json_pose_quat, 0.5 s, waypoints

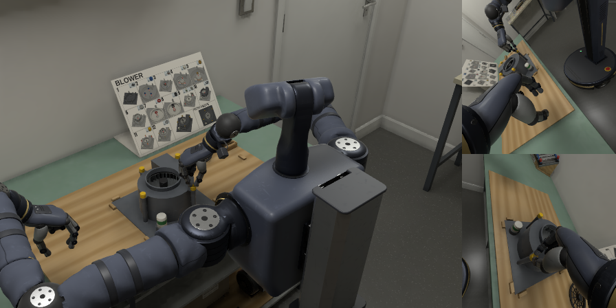R 436 6 138, 1 1 -100, 58 81 1, 0, tips 15 36 124, 16 54 126, 7 43 73, -10 41 65, -21 39 59. L 371 444 186, 0 0 -100, 3 100 0, 40, tips 15 -19 124, 24 -74 125, 6 -75 125, -10 -41 66, -22 -39 60. Base. Camera -538 649 1050, 64 -52 -57, -62 -79 2
{"right": {"position": [0.436, 0.006, 0.138], "rotation": [0.003, 0.305, 0.952, 0.005], "gripper": 0.000, "thumb": [0.015, 0.036, 0.124], "index": [0.016, 0.054, 0.126], "middle": [0.007, 0.043, 0.073], "ring": [-0.010, 0.041, 0.065], "little": [-0.021, 0.039, 0.059]}, "left": {"position": [0.371, 0.444, 0.186], "rotation": [0.001, 0.017, 1.000, -0.001], "gripper": 0.040, "thumb": [0.015, -0.019, 0.124], "index": [0.024, -0.074, 0.125], "middle": [0.006, -0.075, 0.125], "ring": [-0.010, -0.041, 0.066], "little": [-0.022, -0.039, 0.060]}, "base": [0.000, 0.000, 0.000]}

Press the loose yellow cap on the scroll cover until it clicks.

{"right": {"position": [0.436, 0.004, 0.141], "rotation": [-0.001, 0.305, 0.952, -0.001], "thumb": [0.016, 0.042, 0.123], "index": [0.018, 0.048, 0.124], "middle": [0.006, 0.043, 0.071], "ring": [-0.011, 0.040, 0.063], "little": [-0.021, 0.039, 0.058]}, "left": {"position": [0.371, 0.443, 0.186], "ring": [-0.010, -0.041, 0.065], "little": [-0.021, -0.039, 0.060]}}
